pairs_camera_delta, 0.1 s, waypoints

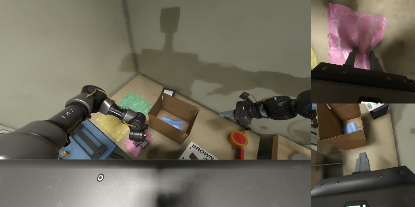R 364 62 569, -50 22 84, 50 -72 48, 0. L -99 282 732, -1 56 83, 75 55 -36, 35. Base. Head 0 56. Camera 784, 0 -56 -83

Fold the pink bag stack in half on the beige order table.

R: position x=+0 y=+0 z=+0 rotation rx=+0.1 ry=-0.2 rz=-0.7 grip=+1 | L: position x=+0 y=+1 z=+2 rotation rx=-0.2 ry=+0.2 rz=-0.4 grip=-9 | base forward=+0 left=+0 turn_left=+0.0 | head pan=+0.1 tilt=+0.1
